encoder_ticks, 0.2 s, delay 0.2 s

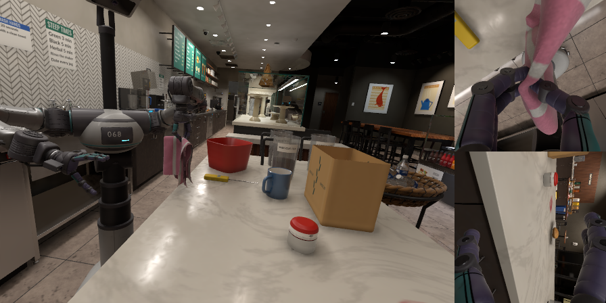R joints 113 53 54 104 1 -6 -80, 443 -108 982, 59 73 -34, 24 24 94, 83, tips 0 -50 96, 8 49 97, -8 49 97. L joints 124 30 74 80 116 100 -37, 369 149 1046, -1 6 -100, 11 -99 -6, 0, tips 0 4 93, 8 -5 95, -8 -5 95. Torso joints 278. Camera 1007 -164 1176, -76 61 -22, 61 79 8
3338,2651,2666,3230,2054,1984,1134,83,0,-50,96,8,49,97,-8,49,97,3461,2392,2892,2955,3370,3188,1630,0,0,4,93,8,-5,95,-8,-5,95,278

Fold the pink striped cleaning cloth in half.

3337,2650,2667,3232,2054,1987,1133,83,0,-50,96,8,49,97,-8,49,97,3465,2409,2926,3052,3376,3176,1528,0,0,-5,88,8,3,91,-8,3,91,278
